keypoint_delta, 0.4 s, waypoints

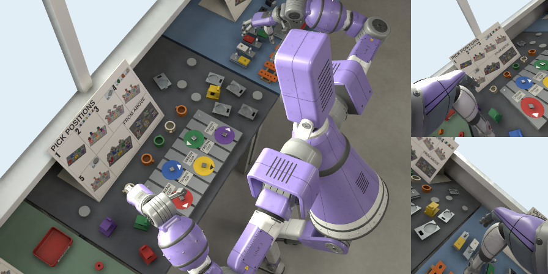R 238 1440 1179, 0 100 0, -93 0 36, 96, tips 15 -12 123, 23 106 124, 6 106 125, -10 40 66. L -143 1381 484, 8 100 3, 74 -4 -67, 96, tips 15 12 123, 23 -106 124, 6 -106 125, -10 -40 66. Base. Camera 1623, 2 89 46, 100 -2 0

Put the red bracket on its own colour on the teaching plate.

R500500500500500500500500500t500500500i499500500m500500500 L492616404472506485496497508t500500500i499500500m500500500r500500500
